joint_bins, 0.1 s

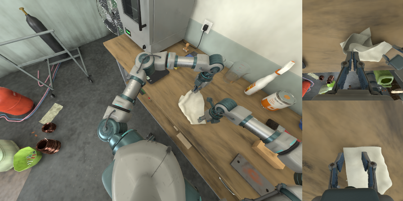R joints 117 29 -113 108 -74 73 28, 455 -92 937, 0 0 -100, -70 72 0, 48. L joints 111 21 -93 81 -75 95 44, 542 66 1038, 0 0 -100, -28 -96 0, 3. Torso joints 305. Base. Camera 83 42 1589, 34 31 -89, 66 -75 0

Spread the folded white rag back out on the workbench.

127 128 127 129 126 126 130 127 128 128 128 128 128 128 128 14 128 128 128 128
